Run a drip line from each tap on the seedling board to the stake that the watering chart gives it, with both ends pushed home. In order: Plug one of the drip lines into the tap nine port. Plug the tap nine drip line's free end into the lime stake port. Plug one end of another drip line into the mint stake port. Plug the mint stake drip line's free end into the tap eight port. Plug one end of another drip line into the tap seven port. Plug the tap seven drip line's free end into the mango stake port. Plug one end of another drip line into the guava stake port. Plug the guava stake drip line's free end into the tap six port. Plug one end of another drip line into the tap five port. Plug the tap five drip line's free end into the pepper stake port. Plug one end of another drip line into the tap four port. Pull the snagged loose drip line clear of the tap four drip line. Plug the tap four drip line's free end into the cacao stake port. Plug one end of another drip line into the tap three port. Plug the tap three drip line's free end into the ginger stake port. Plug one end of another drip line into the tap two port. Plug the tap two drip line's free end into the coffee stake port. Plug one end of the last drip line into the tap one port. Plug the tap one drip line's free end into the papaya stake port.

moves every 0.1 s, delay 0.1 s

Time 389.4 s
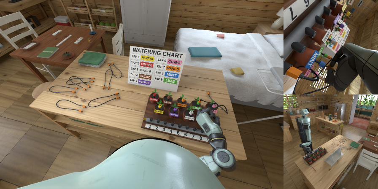C553 R595645328568518571428499570001t523541629i525568631m508554575r486552567e506667244

hold
R499502499
hold
R500501500
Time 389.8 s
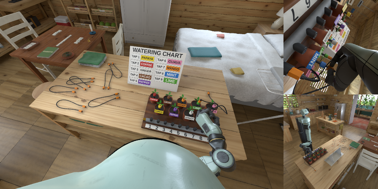C553 R595646328568518571428499570001t523541629i525568631m508554575r486552567e505667244

R501502501
hold
R500502500
R500502500t501506497i502493495
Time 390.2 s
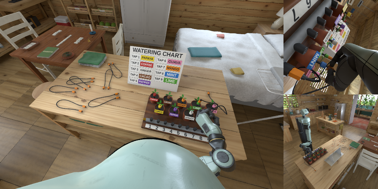C553 R596646328568518571428499570001t522541629i524568631m508554575r486552567e505667244

R500503500t501508497i502491495
R500503500t501509496
R500503500t502510496i502489494
R500503500t502511495
